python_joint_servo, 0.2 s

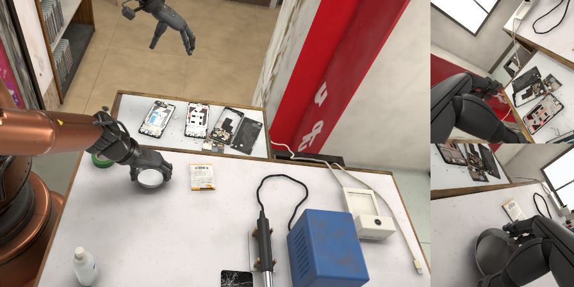R joints 17 66 28 104 -136 35 97, 539 -45 97, 0 0 -100, 96 28 0, 75, tips 7 1 105, 18 91 103, 3 86 106, -10 83 102. L joints -11 30 -19 105 -34 10 23, 561 216 304, 0 0 -100, -100 0 0, 81, tips 13 10 103, 18 -89 104, 3 -89 105, -11 -90 102. Torso joints 190. Camera 607 -564 836, 11 66 -75, 99 1 15
right.servo_j([0.298, 1.159, 0.483, 1.806, -2.378, 0.618, 1.698])
right.gripper.move(0.075)
right.move_thumb(0.007, 0.001, 0.105)
right.move_index(0.018, 0.091, 0.103)
right.move_middle(0.003, 0.086, 0.106)
right.move_ring(-0.010, 0.083, 0.102)
left.servo_j([-0.195, 0.516, -0.331, 1.832, -0.590, 0.167, 0.394])
left.gripper.move(0.081)
left.move_thumb(0.013, 0.010, 0.103)
left.move_index(0.018, -0.089, 0.104)
left.move_middle(0.003, -0.089, 0.105)
left.move_ring(-0.011, -0.090, 0.102)
torso.move(0.190)

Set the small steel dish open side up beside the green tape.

right.servo_j([0.245, 1.172, 0.477, 1.826, -2.386, 0.652, 1.744])
right.gripper.move(0.072)
right.move_thumb(0.007, 0.003, 0.105)
right.move_middle(0.003, 0.085, 0.106)
right.move_ring(-0.010, 0.082, 0.102)
left.servo_j([-0.195, 0.514, -0.330, 1.832, -0.590, 0.168, 0.394])
